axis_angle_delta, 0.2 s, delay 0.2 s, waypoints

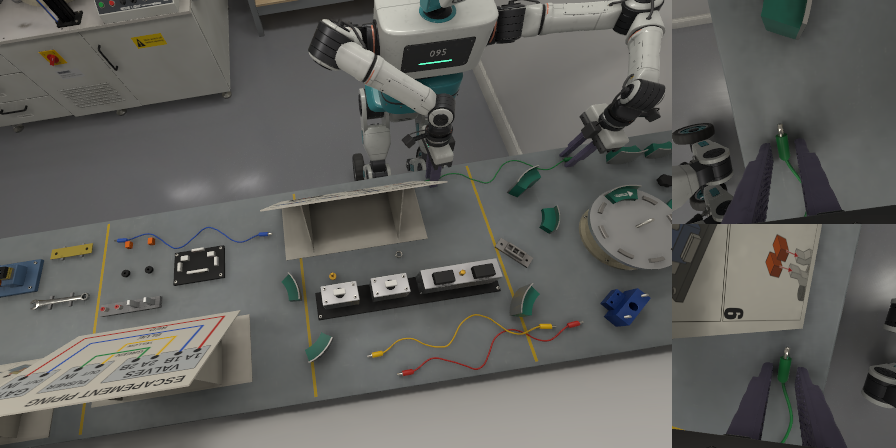R 452 -45 17, 18 8 -98, -98 -4 -18, 27. L 438 385 13, 1 -6 -100, 100 3 0, 27. Base. Camera 920 -341 894, -38 -2 -93, 11 99 -6

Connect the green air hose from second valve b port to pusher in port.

right position: 0.0 0.0 -0.2; rotation: -0.33 -0.12 0.94 0.7; gripper: 0.3
left position: 0.0 0.0 -0.2; rotation: -0.20 -0.28 -0.94 0.8; gripper: 0.0
